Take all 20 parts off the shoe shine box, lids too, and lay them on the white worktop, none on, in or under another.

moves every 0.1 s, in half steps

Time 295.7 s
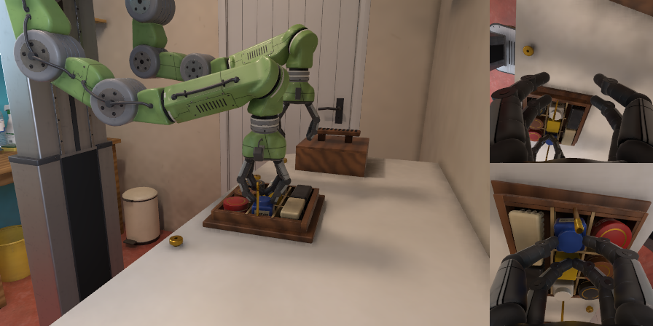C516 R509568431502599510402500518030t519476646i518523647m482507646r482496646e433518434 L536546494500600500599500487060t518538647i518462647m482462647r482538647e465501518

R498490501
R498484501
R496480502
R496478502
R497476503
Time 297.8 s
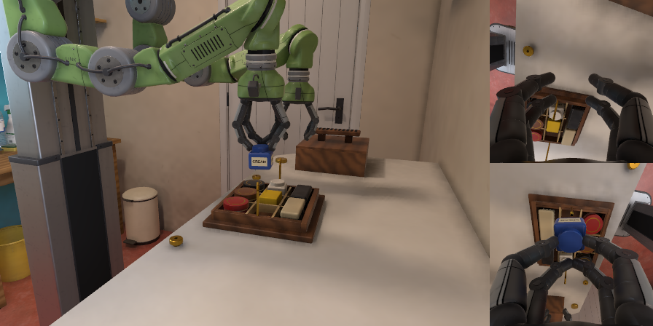C516 R507537424503599510402501520030t519476646i518523647m482507646r482496646e434503432 L536546494500600500599501487046t518531646i518469646m482469646r482531646e465501518

R463496420501508502500
R463496420500506500500
R464496422498506501500
R463496425498508501500
R463502426498510501500
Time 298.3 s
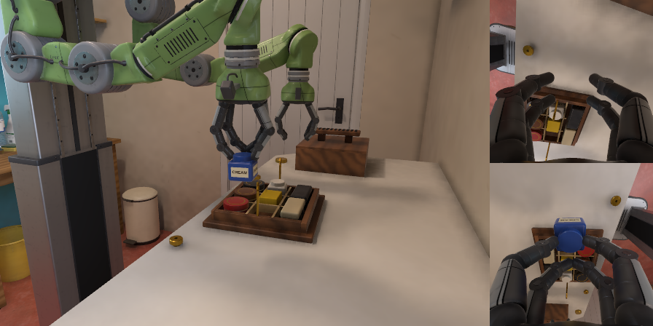C516 R497537403504599510404501527030t519476646i518522647m482507646r482496646e428501425 L536546494500600500599500487047t518531647i518468647m482468647r482532646e465501518

R463506426500510500500
R463508426500510500500
R462508423498512501500
R462512423498512501500
R464512422498514501500 L497498499
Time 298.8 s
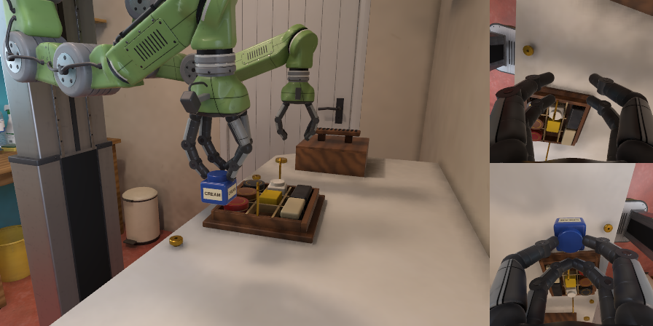C516 R488540382505599510407501537030t519476646i518522647m482507646r482496646e425502417 L536546494500600500599500487047t518531647i518468647m482468647r482532646e465501518

R466514423498514501500 L491500489
R466516423498514501500 L485502474498502501500
R466514421500514500500 L478500457496504500500
R466510421500514500500 L474498446496506500500
R464512422498514501500 L471498440494506502500
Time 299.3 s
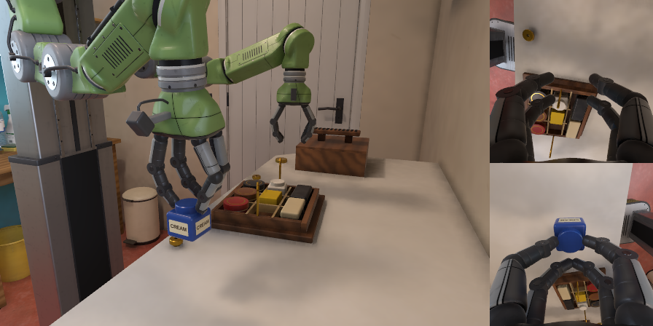C516 R480544361505599510413500549030t519476646i518522647m482507646r482496646e424503408 L532547483499600498599500484047t518531647i518468647m482468647r482532646e463503515

R463514426497512499500 L472498442494506502500
R462514429497512499500 L472498442494506500500
R460512430497514499500 L472498442494506500500
R459512431498514501500 L471500440e496496480
R459514431498514501500 L471502440494504502500
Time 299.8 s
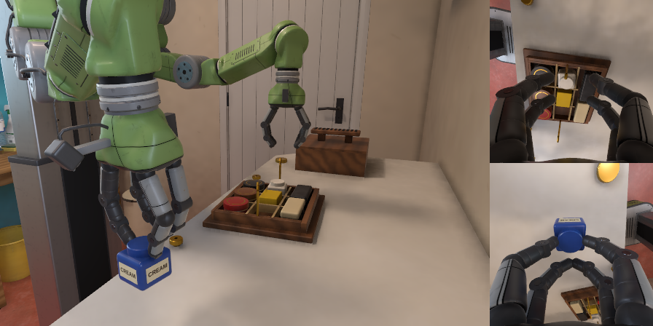C516 R470548341506599509419500559030t519476646i518522647m482507646r482496646e422503397 L525547467498600494598500479047t518531647i518468647m482468647r482532646e462503510

R462516427497514499500t500510497i500481493 L471506440494504500500
R466522427497514499500 L475512443494504500500
R473538440498512501500 L480530456
R479556459498508501500 L487550473496500502500
R491562482 L491562489
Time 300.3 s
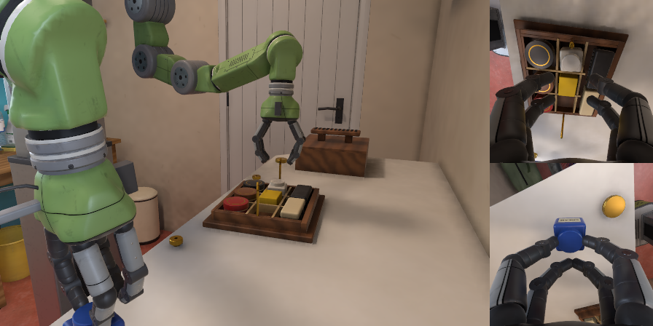C516 R463560325507599508426499567030t519476646i518522647m482507646r482496646e420502387 L520555454497600491597501477047t518532647i518468647m482468647r482532646e461507506

R499556498 L495564498
R500544504 L497558503
R496532506 L497546503
R498514505 L499534503
R497504503 L499522503
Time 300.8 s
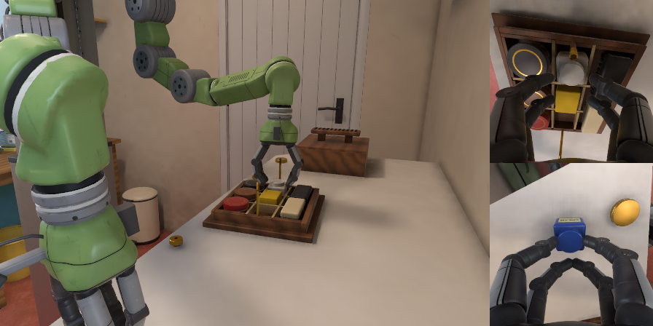C516 R463569325507599507426500567030t519476646i518522647m482507646r482496646e420506387 L519568454497599490597501477047t518532647i518468647m482468647r482532646e459513506

L499510503
hold
hold
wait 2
R500496504
R500496506 L500498504
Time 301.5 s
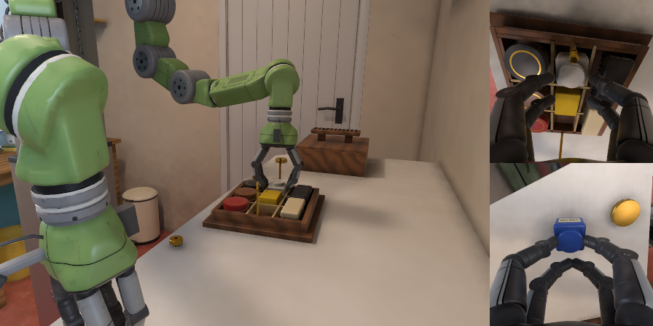C516 R463569325507599507426500567030t519476646i518522647m482507646r482496646e420506387 L519569454497599490597501477047t518532647i518468647m482468647r482532646e459513506

R500496506
hold
L500500504
hold
hold
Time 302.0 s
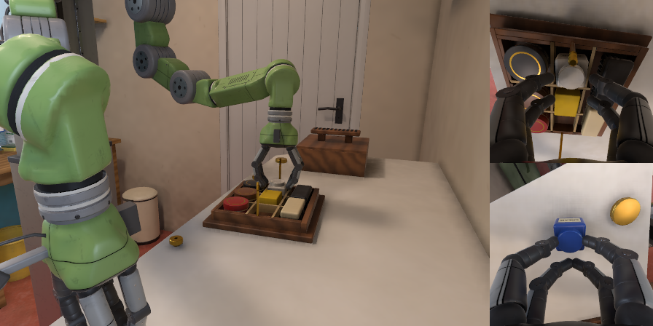C516 R463569325507599507426500567030t519476646i518522647m482507646r482496646e420506387 L519569454497599490597501477047t518532647i518468647m482468647r482532646e459513507

R497498503
R497502503
R497504503
R497504503
R497504503
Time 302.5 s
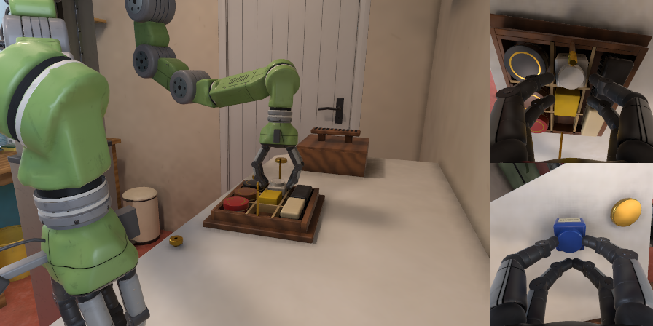C516 R462570325507599507426500567030t519476646i518522647m482507646r482496646e420507387 L519569454497599490597501477047t518532647i518468647m482468647r482532646e459513507

R497504503
R497504503
R498504505
R500504504
R500504504
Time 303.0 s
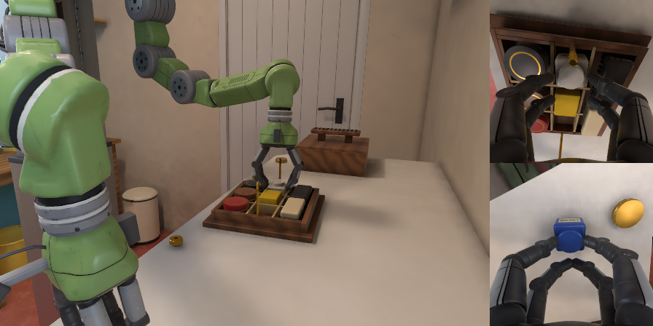C516 R462572325507599507426500567030t519476646i518522647m482507646r482496646e420507388 L519569454497599490597501477047t518532647i518468647m482468647r482532646e459513507

R497496503
R497496503
hold
hold
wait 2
Rt500508498i500485495m500489495r500512494 L499496503t500497500i500503500m500503500r500498500
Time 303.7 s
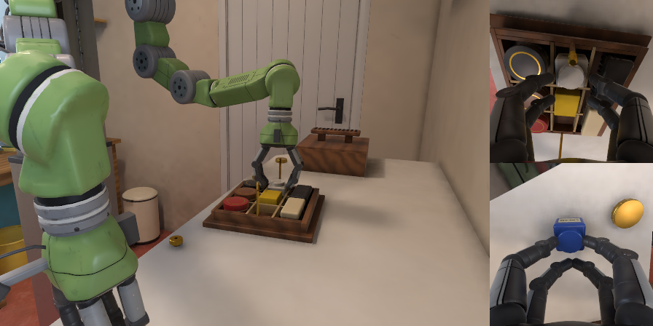C516 R462572325507599507426500567030t519476646i518522647m482507646r482496646e420507388 L519569454497599490597501477047t518531647i518468647m482468647r482532646e459513507

Rt500503499i500495498m500496498r500504498 L499494503t500495500i500505500m500505500r500495500
Rt500499500i500501500m500501500r500499500 Lt500495500i500505500m500505500
R499494503t500499500i500502500m500501500r500499500 Lt500495500i500505500m500505500r500495500
R500476504t500498500i500502500m500502500r500498500 Lt500495500i500505500m500505500r500496500
R500454506t500498500i500502500m500502500r500498500 L499498503t500495500i500505500m500505500r500496500
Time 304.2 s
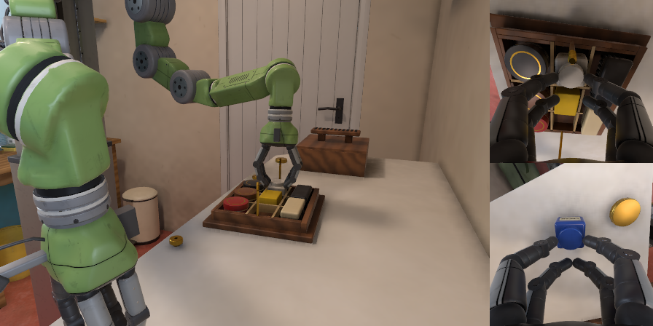C516 R462569326507599507426500567034t519474647i518524647m482509646r482493646e420507388 L519569454497599490597501477032t518523647i518475647m482476647r482525646e459513507

R502430510t500494500i500505500m500508500r500493500 Lt500495500i500501500m500505500r500496500
R504418520t500490500i500510500m500519500r500482500 Lt501500500m500505500r500496500
R510432546498492501500t500486500i500514500m500525500r500472500 Lt500501500m500505500r500496500
R517456573497484503500t500485500i500515499m500524500r500473500 Li500500499m500505500r500496500
R517472588496482506500t500491500i500509500r500482500 Lm500505500r500496500
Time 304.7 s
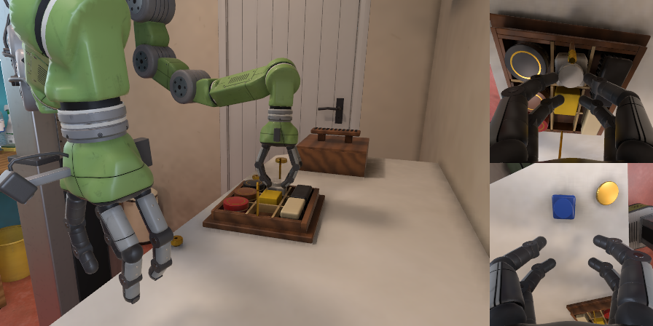C516 R465553336506600505421502562068t519456647i518540647m482536646r482465647e419506394 L520569454497599490597501477033t518523647i518474647m482483647r482519646e459513507

R514478592496482506500t500497500i500503500m500508500 Lm500505500r500496501
R516482593496482506500t500502500 Lm500505500r500496500
R521482593495482504500t500504500 Lm500505500r500495500
R522486595495482504500 Li500500501m500505500r500494500
R520490596498482505500 Lm500505500r500495500
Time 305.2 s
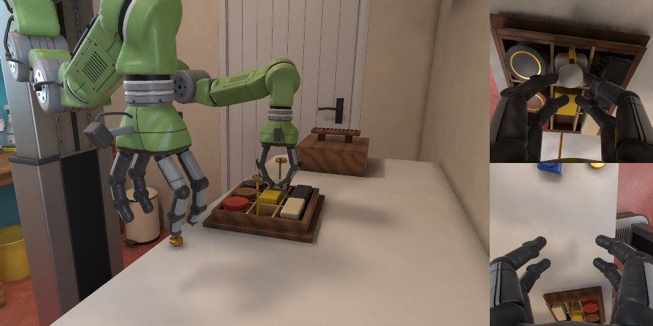C516 R470549360502600499412502548067t519459647i518541647m482541646r482460647e417509411 L520569454497599490597501477033t518523647i518474647m482490647r482512647e460513506

R522494595500484504500 Lm500505500r500495500
R523500594501484502500e490494545 Lm500505500r500494500e502502499
R528504594503486501500 Lr500495500
R530504589502488499500 Lt500496499i500505499m500503499r500497499
R528504579502488499500 Lt500491498i500512497m500510495r500491495
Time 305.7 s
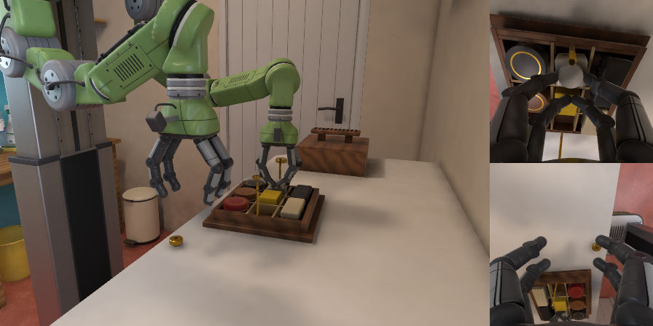C516 R476549382501600499407501537067t519459647i518541647m482541646r482460647e415509423 L520569454497599490597501477032t518523647i518474647m482494647r482508647e460513506

R525504567502490499500 Lt500488496i500518494m500516491r500485492
R519502553502492499500 Lt500487496i500519494m500517491r500484492
R511502537
R504500520500498500500
Li500520493
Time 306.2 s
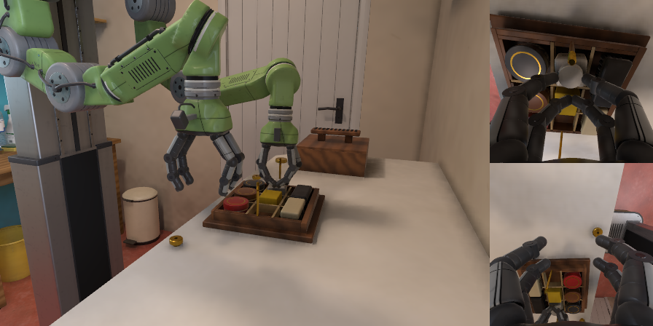C516 R481550394501600499405501532067t519459647i518541647m482541646r482460647e415510427 L520569454497599490597501477030t518521647i518475647m482496646r482506646e460513506

hold
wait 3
R498498501
hold
hold
L498494501
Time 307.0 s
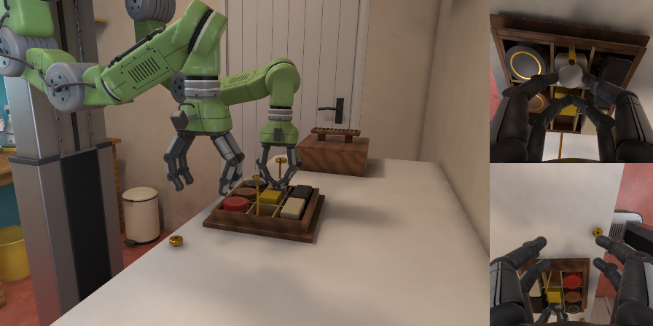C516 R481550394501600500405501532067t519459647i518541647m482541646r482460647e415510427 L520569454497599490597501477030t518521647i518475647m482496646r482506646e460513506

L498490501
L498486501
L498484501
L497482503
R498500501 L497478503
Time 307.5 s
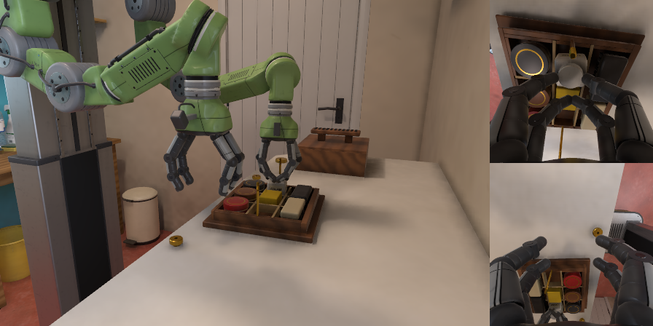C516 R481550394501600500405501532067t519459647i518541647m482541646r482460647e415510427 L519565454497599490597500477030t518521647i518475647m482496646r482506646e460512506

L499476503
L501476502
L501484502
hold
hold
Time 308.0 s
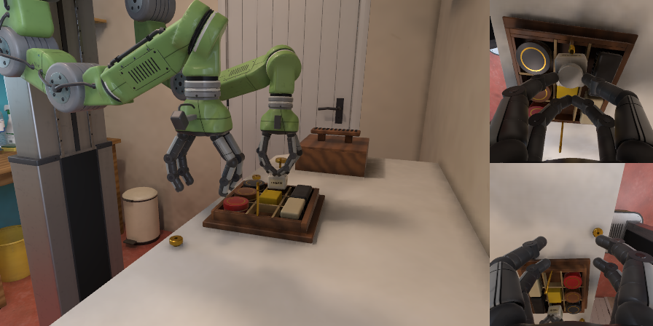C516 R481550394501600500405501532067t519459647i518541647m482541646r482460647e415510427 L520561454497599490597501477030t518521647i518475647m482496646r482506646e460511506

Rt500502500i500498500m500498500r500501500 L497478499
Rt500504500i500495500m500495500r500505500 L497456499
Rt500502500i500498500m500498500r500501500 L497436499
L496428502
Rm500501500r500499500 L500420504
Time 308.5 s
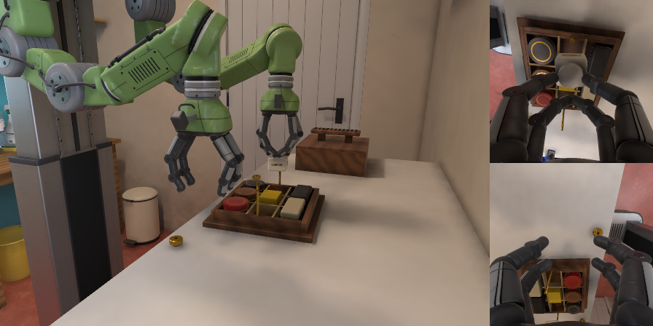C516 R481550394501600500405501532061t519461647i518539647m482538646r482461647e415510427 L519547454497599490597500477029t518521647i518475647m482496646r482506646e461506505

L502424514
L509446537500492500500
L515474563501484502500
L518492577501480502500
L518498581502480499500
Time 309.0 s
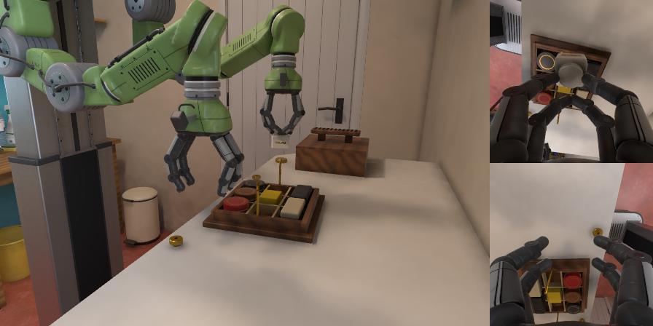C516 R481550394501600500405501532061t519461647i518539647m482538646r482461647e415510427 L523538467498599489599500489028t518521647i518476647m482496646r482506646e461501510

L516500582502482499500
L516498582501482502500
R498498501 L516502580501480502500
L513508579502478499500
L510508576502474499500
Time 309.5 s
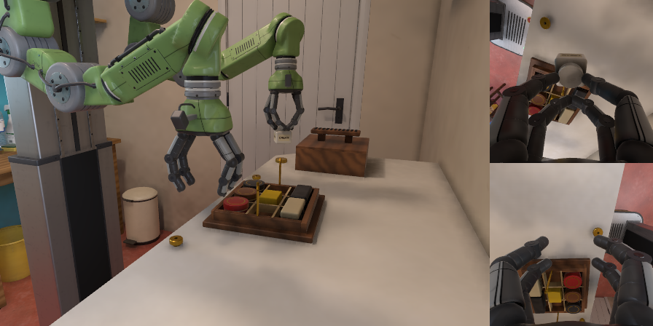C516 R481550394501600500405501532061t519461647i518539647m482538646r482461647e415510427 L527539487500599489600500505028t518521647i518476647m482496646r482506646e459502519

Re502502499 L506506573502468499500e486504525
L502508568502464499500
R499498503 L499514565501464502500
R502498516500498500500 L499518565501464502500
R508498531 L501518566502464499500
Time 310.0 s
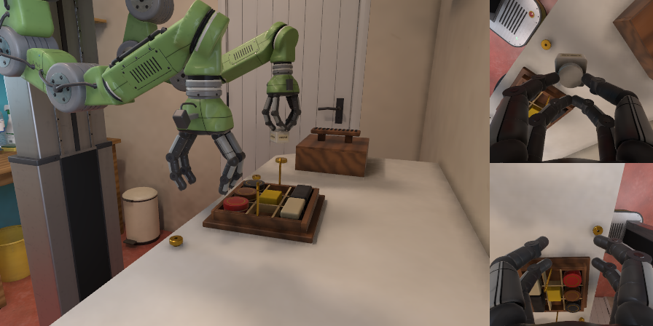C516 R482550396501600500405501531061t519461647i518539647m482538646r482461647e415510427 L528543507503599490592501540028t518521647i518476647m482496646r482506646e455506525

R513496549500496500500 L502520568502464499500
R517496562500494500500 L501518571500464500500
R519494568500494500500 L498516574500464500500
R520494565502494499500 L497514572502464499500
R520496565502494499500 L497514572502464499500
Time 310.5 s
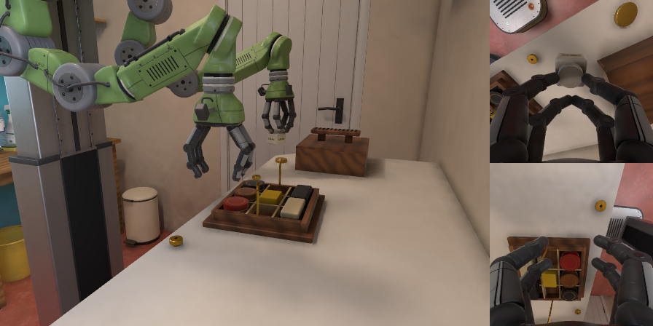C516 R487549413501600500403501526061t519461647i518539647m482538646r482461647e416510432 L528547526507599492574501568028t518521647i518476646m482496646r482506646e452510530

R520500565500494500500 L498516570503464501500
R523504566500492500500 L500520563503464501500
R525508566502492499500e513496516 L502528551502466499500
R522520558502492499500 L497548536500474500500
R517534547502492499500 L495564524500482500500
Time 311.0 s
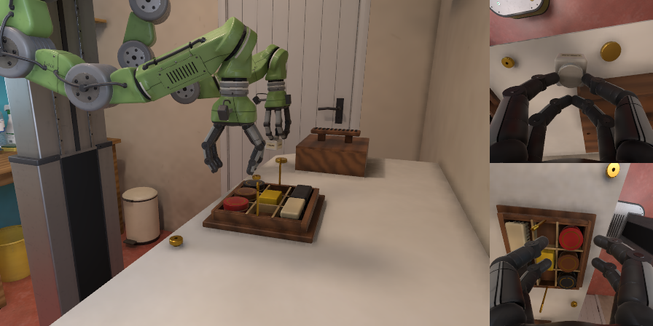C516 R493552429500600499402500519061t519461647i518539647m482538646r482461647e419510436 L528557540508600494551501586028t518521647i518476646m482496646r482506646e450516534

R508550525 L496566512502488499500
R501558508 L501558502502492499500
R496558500 L501542497501494497500
R495550498 L498530496499496498500
R497538497 L497514497
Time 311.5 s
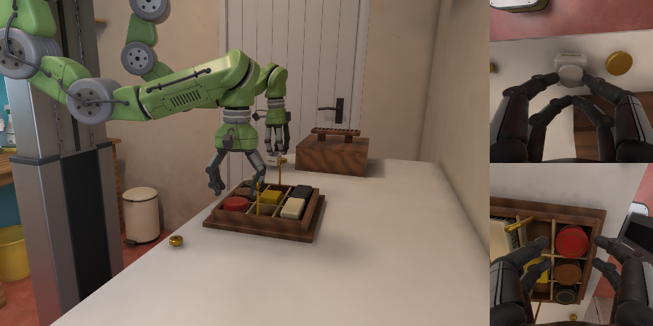C516 R494566432500600500402500518062t519461647i518539647m482538646r482461647e419518437 L529570540509600495546501589028t518521647i518476646m482496646r482506646e448522534

R499526498
R498514501
hold
hold
R497498499
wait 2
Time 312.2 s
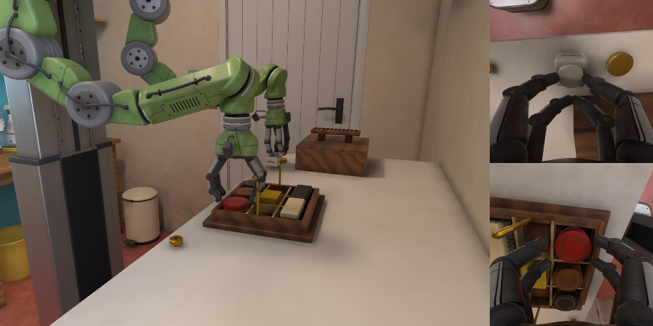C516 R494569432501600500402501518062t519461647i518539647m482538646r482461647e418519437 L529570540509599495546501589028t518521647i518476646m482496646r482506646e448522534

R497500497 L497498499
hold
R497498497
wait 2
L497498499i500518494
hold
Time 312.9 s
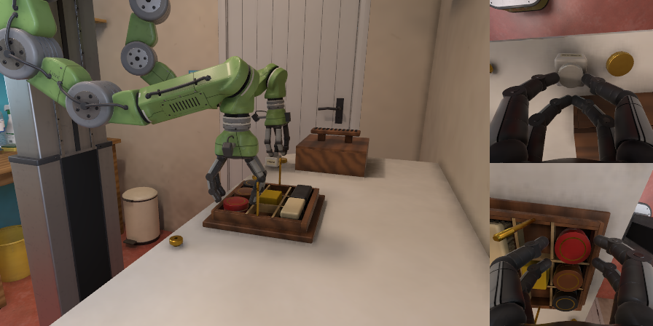C516 R494569431501600500402501518062t519461647i518539647m482538646r482461647e418519437 L529570540509599495546501589028t518521647i518476646m482496646r482506646e448522534

L497502499
L497504499
L497504499
L497504499
L497504499
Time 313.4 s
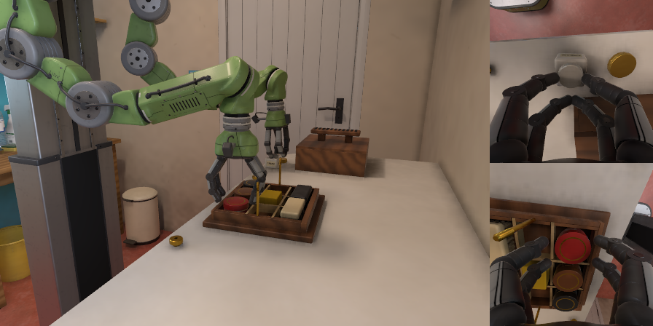C516 R494569431501600500402501518062t519461647i518539647m482538646r482461647e418519437 L529572540509599495546501589028t518521647i518476646m482496646r482506646e448523533

L497504499
L497506499
L497506499
L497498499
hold
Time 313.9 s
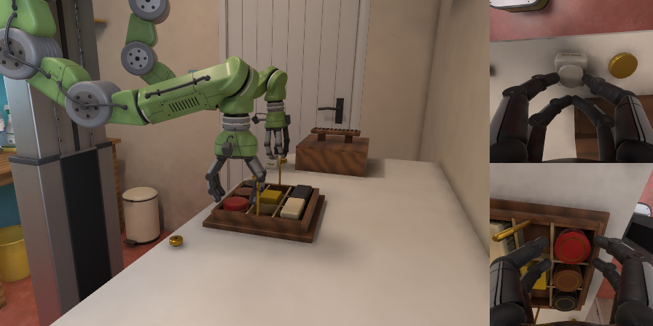C516 R494569431501600500402501518062t519461647i518539647m482538646r482461647e418519437 L528572540509599495546501589028t518521647i518476646m482496646r482506646e448523533

hold
L498498501
hold
hold
R497500499 Lt500493498i500510498m500509496r500491496
R497502499 Lt500499500i500501500m500501500r500499500
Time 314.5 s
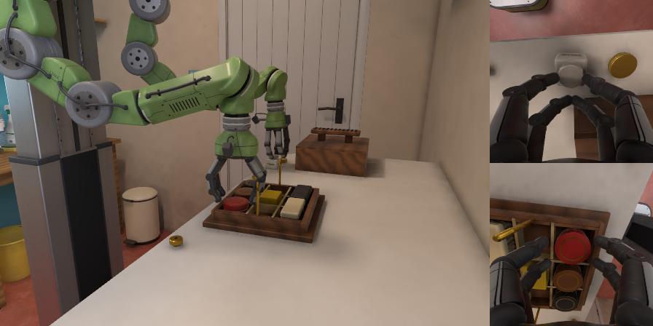C516 R494569431501600500402501518062t519461647i518539647m482538646r482461647e418519437 L529572540509599495546501589029t518521647i518476646m482496646r482507646e448523533

R497504499 Lt500501500i500499500m500499500r500501500
R497504499 L497496499t500502500i500499500m500499500r500501500
R497504499 L497478499i500498499m500498499r500502499
R496504500 L496454500t500502500i500498500m500498500r500502500
L497430497t500507500i500493500m500489500r500511500
